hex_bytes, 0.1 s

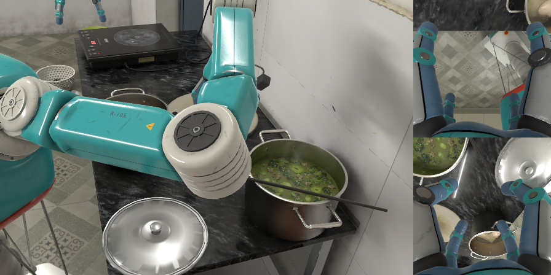R 54 413 659, 0 100 1, -100 0 8, 74, tips 0 -47 123, 40 0 123, 0 40 123, -40 0 123. L -309 350 1018, 0 100 0, 89 0 -45, 126, tips 0 73 123, 73 0 123, 0 -73 123, -73 0 123. Camera 673, 3 58 81, 100 -5 0

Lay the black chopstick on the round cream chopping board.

85175184680280275084C80081F8008328008018008328017CE800801800800800800800800000800800800800800800800800800800800800
